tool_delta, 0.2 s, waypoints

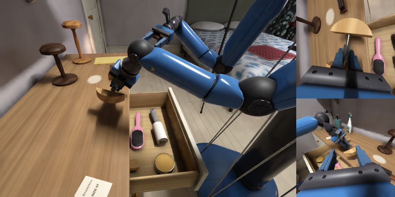R 12 182 640, -62 25 -75, -79 -21 58, 62. L -130 311 487, -49 77 41, 79 59 -16, 21. Camera 560, 1 61 79, 100 -1 0

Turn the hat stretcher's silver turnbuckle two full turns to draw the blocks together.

R502467539497504507500 L469504481515509507489
